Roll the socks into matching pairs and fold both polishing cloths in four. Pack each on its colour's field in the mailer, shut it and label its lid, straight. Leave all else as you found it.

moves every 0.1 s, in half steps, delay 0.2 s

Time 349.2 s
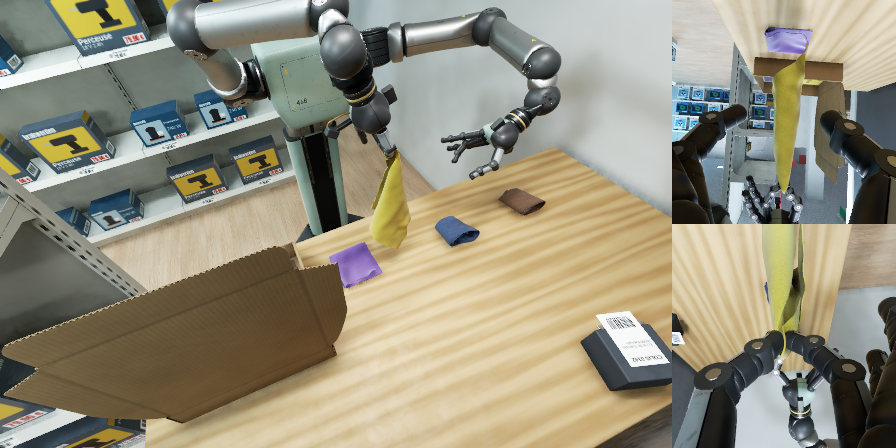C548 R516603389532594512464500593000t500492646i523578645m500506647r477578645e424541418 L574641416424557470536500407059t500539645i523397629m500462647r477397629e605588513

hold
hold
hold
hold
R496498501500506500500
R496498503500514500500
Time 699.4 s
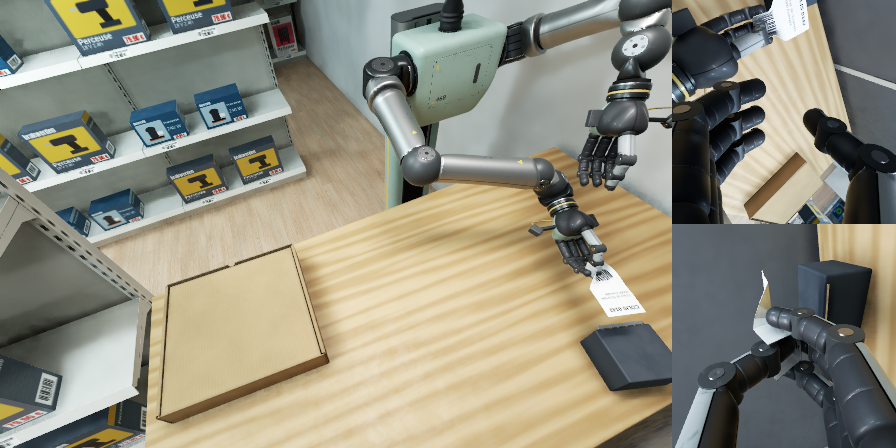C548 R628663343511527404497596527000t500500642i523496644m500511649r477497644e539624401 L622616365486582444479443421030t500525645i523477646m500477646r477477646e678565462

R427486521504494501500
R423486518502494502500
R425488518502494502500
R427490521504494501500
R431492521504494501500
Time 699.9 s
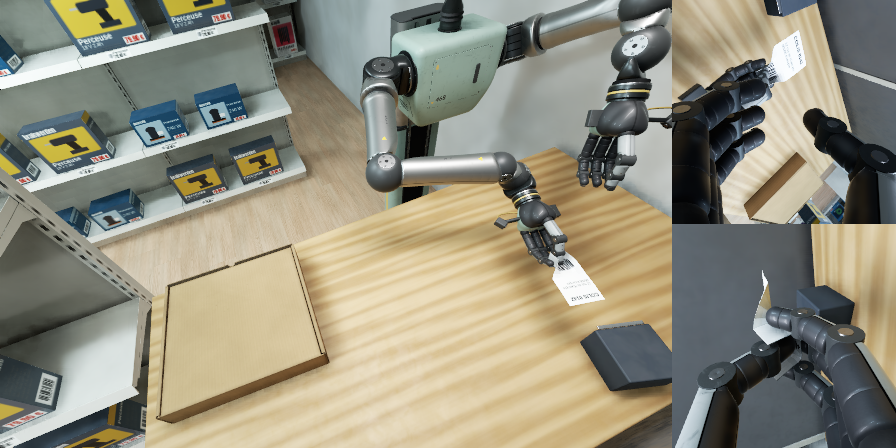C548 R608660349516529406494596529000t500500642i523496644m500511649r477496644e516626399 L622616365486582444479443421030t500525645i523477646m500477646r477477646e678565462

R433490521502494500500
R437488522502494500500
R439490522504496501500
R439494520504496501500
R441494521502496502500
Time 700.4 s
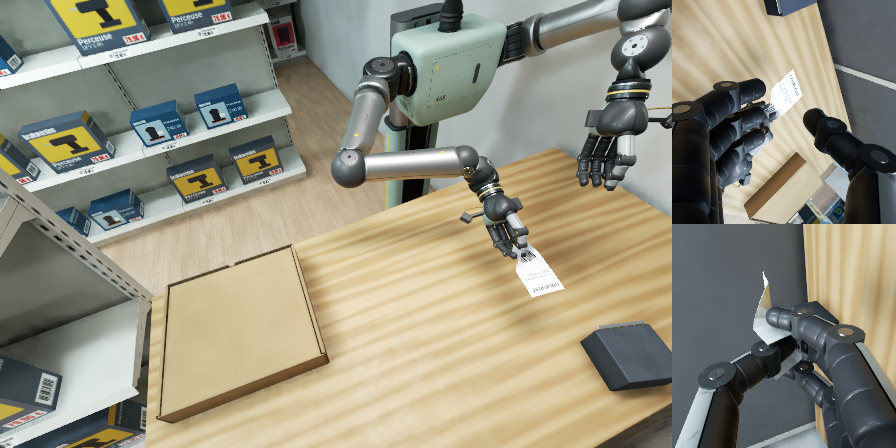C548 R588657355522533408492594532000t500500642i523496644m500511649r477496644e491623404 L622616365486582444479443421030t500525645i523477646m500477646r477477646e678566462

R443490519502496502500
R443494519504496501500
R445494517504494501500t500508496m500484493r500499500e440422530
R448494515e445422533
R450492514502496500500e444446539
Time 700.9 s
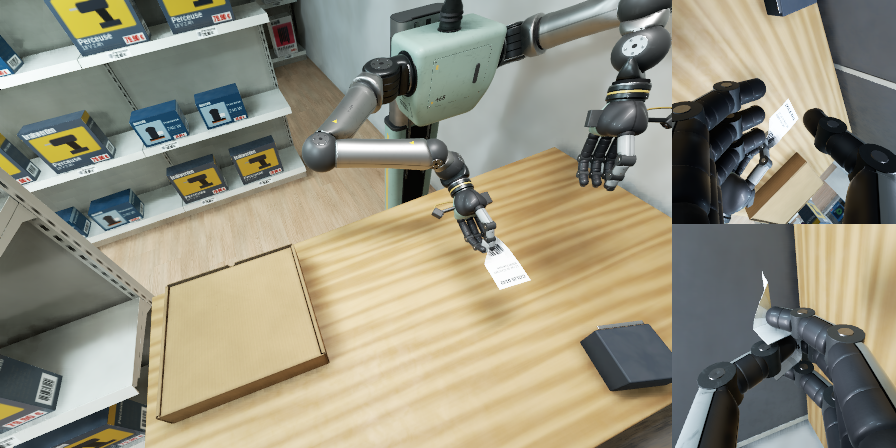C548 R572656360526536410490593534000t500500641i523496644m500511649r477496644e474608411 L622616365486582444479443421030t500525645i523477646m500477646r477477646e678566462

R454496514502496500500e446472543
R458498513502496500500e448496544
R460498511502496500500e448514546
R471498508e461520537
R487498504
